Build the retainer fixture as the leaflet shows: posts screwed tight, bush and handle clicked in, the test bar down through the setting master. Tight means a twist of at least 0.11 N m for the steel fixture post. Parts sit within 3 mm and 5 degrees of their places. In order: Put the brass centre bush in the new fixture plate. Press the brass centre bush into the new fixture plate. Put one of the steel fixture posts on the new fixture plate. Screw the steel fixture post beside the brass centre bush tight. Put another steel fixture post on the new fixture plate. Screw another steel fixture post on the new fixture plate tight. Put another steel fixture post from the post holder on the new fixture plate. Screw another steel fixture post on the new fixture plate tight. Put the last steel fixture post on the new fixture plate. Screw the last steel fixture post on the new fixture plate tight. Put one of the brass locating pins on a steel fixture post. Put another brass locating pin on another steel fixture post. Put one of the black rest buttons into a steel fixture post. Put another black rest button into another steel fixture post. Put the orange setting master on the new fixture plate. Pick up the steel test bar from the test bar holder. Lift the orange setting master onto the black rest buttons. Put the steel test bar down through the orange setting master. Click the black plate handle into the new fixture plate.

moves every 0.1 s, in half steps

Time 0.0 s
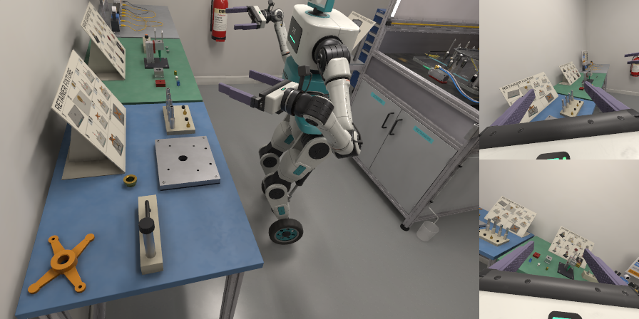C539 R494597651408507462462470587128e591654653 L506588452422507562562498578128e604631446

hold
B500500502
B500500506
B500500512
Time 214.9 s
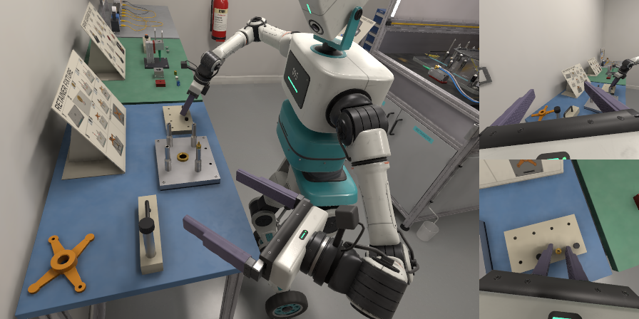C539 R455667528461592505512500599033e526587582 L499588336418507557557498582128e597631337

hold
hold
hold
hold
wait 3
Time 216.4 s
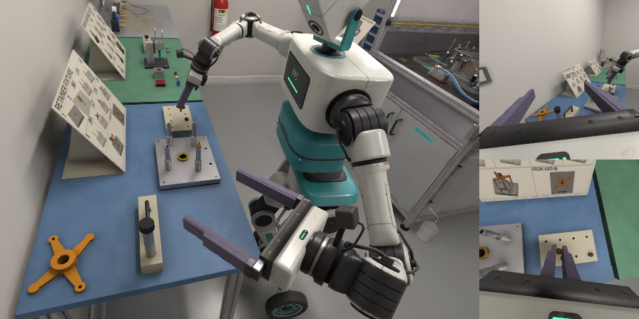C539 R453649507460592498494499600014e516582575 L499588336418507557557498582128e597631337

R494462405498480499500
R494462405500480500500
R492462405500478500500
R492462405499478502500
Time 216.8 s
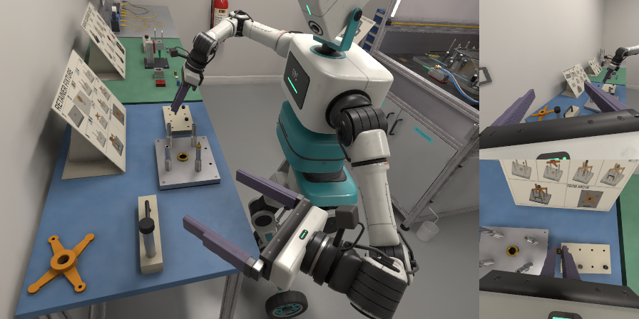C539 R451640486461592492478500598014e503578563 L499588336418507557557498582128e597631337

R495464408499478502500
R495468412497478501500e465478441
R495486432498482499500e475484454
R497502457500488500500e484498471
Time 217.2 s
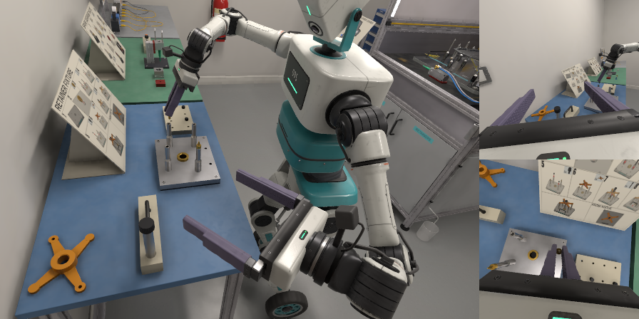C539 R450634468463592486463500593014e496575550 L499588336418507557557498582128e597631337

R499504482e492508488
R500502496e498506499
Re501500503
hold
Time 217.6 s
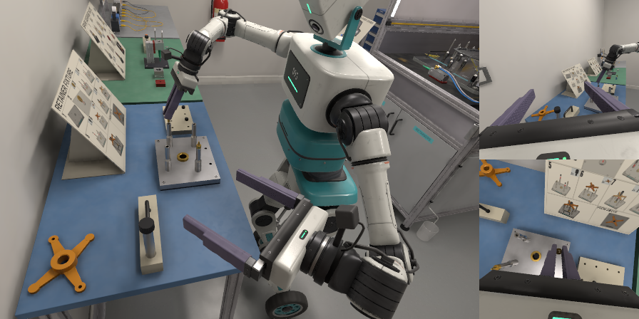C539 R450635466463592485461500592014e495576549 L499588336418507557557498582128e597631337

hold
hold
hold
hold
R500502500500498500500
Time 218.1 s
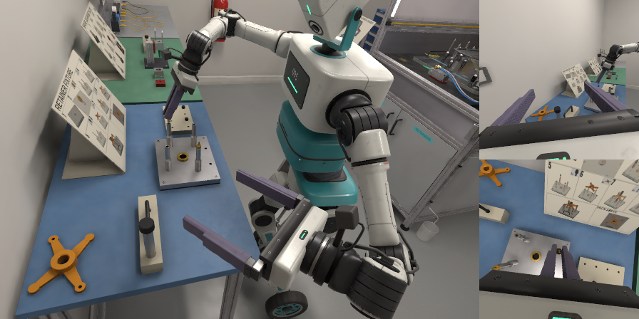C539 R450635466463592485461500592014e495576549 L499588336418507557557498582128e597631337

R499506502
R499510502
R500512500
R500512500
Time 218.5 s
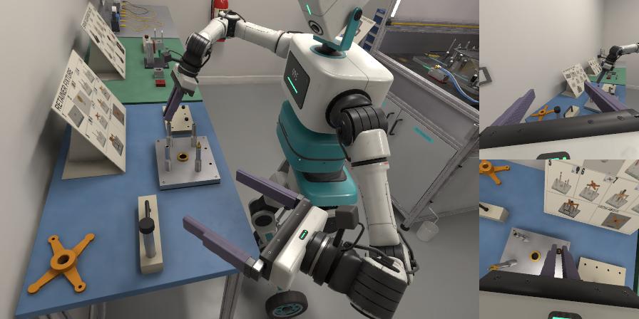C539 R450637466463592484461500592014e495577549 L499588336418507557557498582128e597631337

R500512500
R500512500
R500512500
R500510500
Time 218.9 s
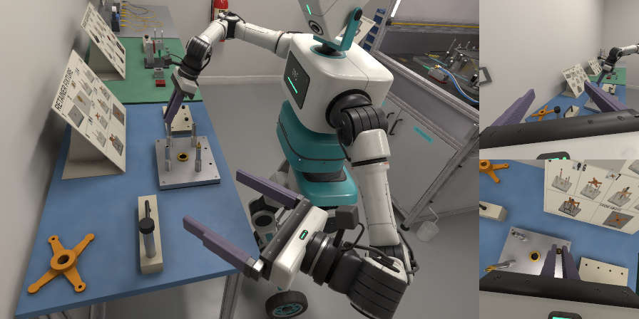C539 R450640466463592484461500592014e495578549 L499588336418507557557498582128e597631337

R500510500
hold
hold
R500502500501500498518
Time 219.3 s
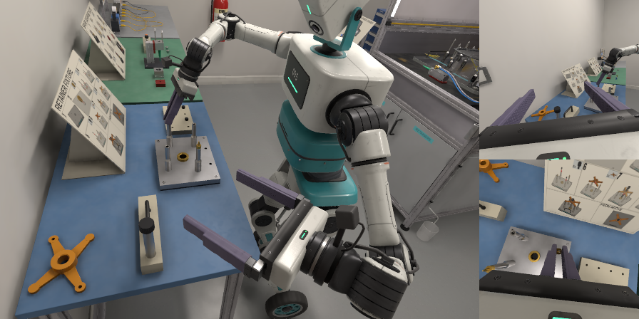C539 R450641466463592484461500592014e495578549 L499588336418507557557498582128e597631337

hold
hold
hold
hold
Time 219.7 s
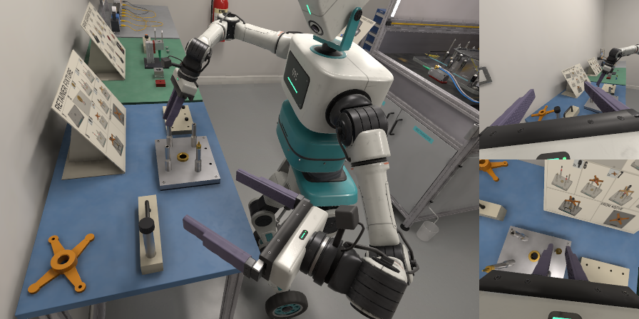C539 R450641466464592485461500592032e494578549 L499588336418507557557498582128e597631337

R499482502500502500500
R500458504500506500500
R504450530500514500500
R509458563500520500500
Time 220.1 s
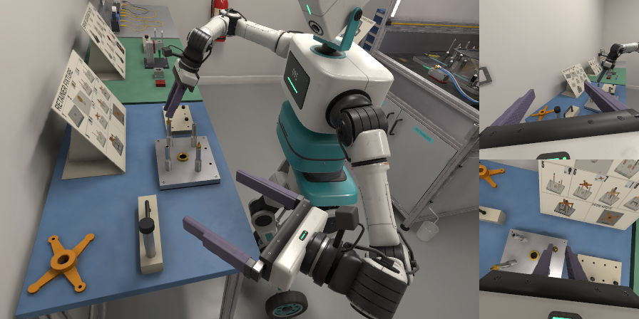C539 R451633471463592487467500595032e495575550 L499588336418507557557498582128e597631337

R513486589500520500500
R516516601500518500500
R517536604500516500500e560514577
R517538604500516500500e566512573
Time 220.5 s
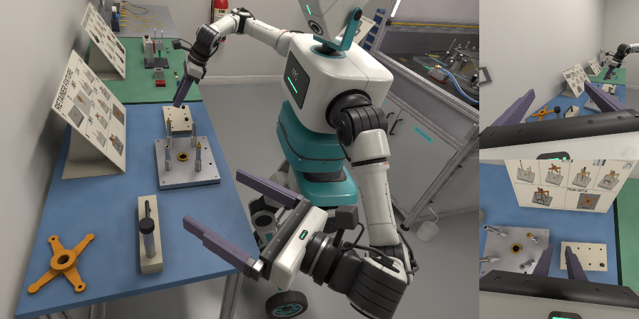C539 R454636492461592492480500598032e506577566 L499588336418507557557498582128e597631337

R516538601503516499500
R517544599503516499500
R516562583500518500500
R512582562500518500500
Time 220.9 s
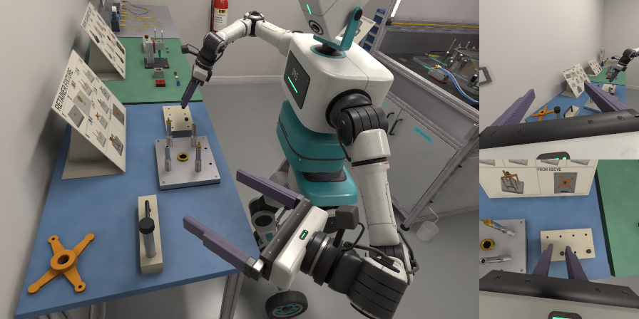C539 R458648512460592497493500600032e521581579 L499588336418507557557498582128e597631337

R506588536501516498500
R500582515500514500500
R501566503
R502548501502502501500
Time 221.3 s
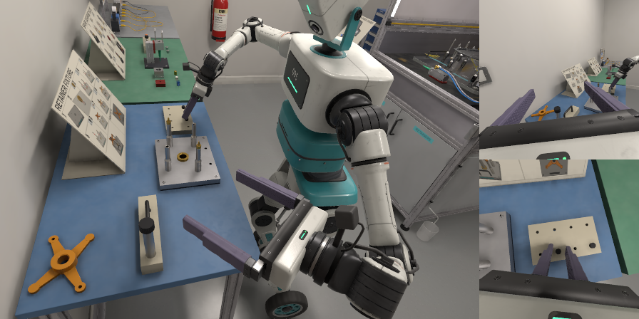C539 R458665515460592500501500600032e522587579 L499588336418507557557498582128e597631337

R500526500
R500510500
hold
hold
hold
